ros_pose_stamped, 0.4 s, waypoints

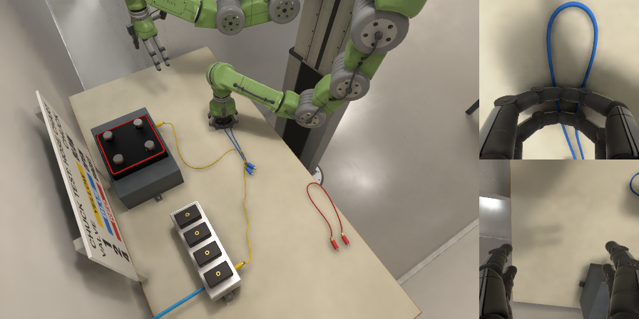R 377 -416 186, 0 0 -100, 0 100 0, 126, tips 18 -74 147, 18 74 147, -18 74 147, -18 -74 147. L 295 -112 0, 1 0 -100, -85 53 -1, 0, tips 18 8 130, 18 -4 130, -18 -5 131, -18 5 131. Base. Camera 700 440 895, -34 -38 -86, -76 65 1
right_pose: {position: {x: 0.3772, y: -0.4159, z: 0.1865}, orientation: {x: 0.000, y: -1.000, z: 0.000, w: 0.000}}
right_gripper: {position: 0.1261}
right_thumb: {thumb_x: 0.0184, thumb_y: -0.0738, thumb_z: 0.1467}
right_index: {index_x: 0.0184, index_y: 0.0736, index_z: 0.1467}
right_middle: {middle_x: -0.0184, middle_y: 0.0736, middle_z: 0.1467}
right_ring: {ring_x: -0.0184, ring_y: -0.0736, ring_z: 0.1467}
left_pose: {position: {x: 0.2948, y: -0.1122, z: 0.0001}, orientation: {x: -0.487, y: 0.873, z: -0.001, w: 0.003}}
left_gripper: {position: 0.0000}
left_thumb: {thumb_x: 0.0182, thumb_y: 0.0078, thumb_z: 0.1303}
left_index: {index_x: 0.0184, index_y: -0.0039, index_z: 0.1302}
left_middle: {middle_x: -0.0184, middle_y: -0.0049, middle_z: 0.1308}
left_ring: {ring_x: -0.0184, ring_y: 0.0054, ring_z: 0.1306}
base: {forward: 0.0000, left: 0.0000, turn_left: 0.000}

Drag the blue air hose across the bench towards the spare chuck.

right_pose: {position: {x: 0.3773, y: -0.4164, z: 0.1862}, orientation: {x: 0.000, y: -1.000, z: 0.000, w: 0.000}}
left_pose: {position: {x: 0.2893, y: -0.1342, z: -0.0006}, orientation: {x: -0.487, y: 0.873, z: 0.000, w: 0.003}}
left_thumb: {thumb_x: 0.0182, thumb_y: 0.0043, thumb_z: 0.1283}
left_index: {index_x: 0.0184, index_y: 0.0012, index_z: 0.1274}
left_middle: {middle_x: -0.0184, middle_y: 0.0016, middle_z: 0.1276}
left_ring: {ring_x: -0.0184, ring_y: -0.0014, ring_z: 0.1276}
base: {forward: 0.0000, left: -0.0001, turn_left: 0.000}
